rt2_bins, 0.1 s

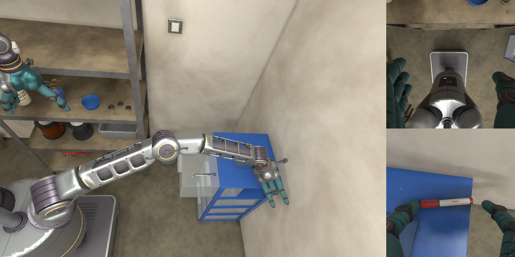R 211 -1253 910, 5 -53 -85, -99 -14 2, 154, tips 0 -92 232, 37 164 207, 0 90 234, -37 160 211. L 452 -24 1184, 0 0 -100, 0 -100 0, 202, tips 0 120 232, 37 -117 234, 0 -117 234, -37 -117 234. Camera -264 -627 2049, 57 -13 -81, -5 -99 13

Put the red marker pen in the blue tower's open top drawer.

0 129 127 127 129 125 131 71 128 131 129 128 122 133 128 124 129 128 124 131 128 128 128 128 128 128 0 128 128 128 128 128 128 128 128 128 128 128 128
